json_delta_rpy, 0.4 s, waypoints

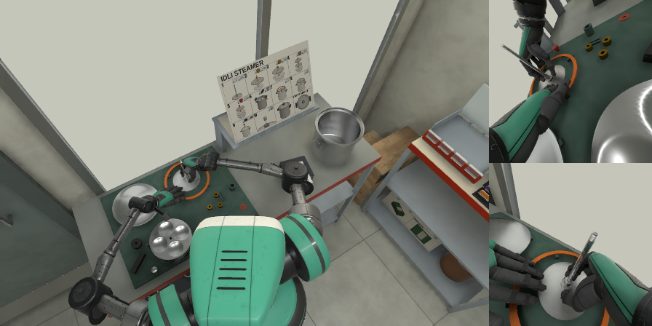R 621 -50 33, -5 35 -94, 99 13 0, 27, tips 15 26 124, 23 67 125, 6 69 125, -10 40 65, -22 39 58. L 528 82 9, -4 7 -100, -49 87 8, 28, tips 56 -104 74, 26 -141 101, 4 -153 101, -17 -145 98, -39 -120 88. Base. Camera -116 91 1252, 46 -28 -84, -52 -86 0

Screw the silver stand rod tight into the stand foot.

{"right": {"position": {"x": 3.4, "y": -0.7, "z": 2.2}, "rotation": {"roll": 0.3, "pitch": 0.0, "yaw": 34.0}, "thumb": {"thumb_x": 0.1, "thumb_y": 0.0, "thumb_z": 0.0}, "middle": {"middle_x": 0.0, "middle_y": -0.8, "middle_z": 0.0}, "ring": {"ring_x": -0.1, "ring_y": 0.1, "ring_z": 0.5}, "little": {"little_x": 0.2, "little_y": -0.2, "little_z": 1.5}}, "left": {"position": {"x": -0.4, "y": 0.6, "z": -1.5}, "rotation": {"roll": 0.4, "pitch": 0.2, "yaw": 0.4}, "grip": 0.27, "thumb": {"thumb_x": 0.1, "thumb_y": 0.0, "thumb_z": 0.0}, "index": {"index_x": 0.7, "index_y": -2.9, "index_z": -3.8}, "middle": {"middle_x": 0.7, "middle_y": 3.4, "middle_z": 3.8}, "ring": {"ring_x": -0.3, "ring_y": 0.3, "ring_z": 0.7}, "little": {"little_x": -0.8, "little_y": -2.3, "little_z": -3.2}}, "base": {"forward": 0.4, "left": 0.0, "turn_left": 0.0}}
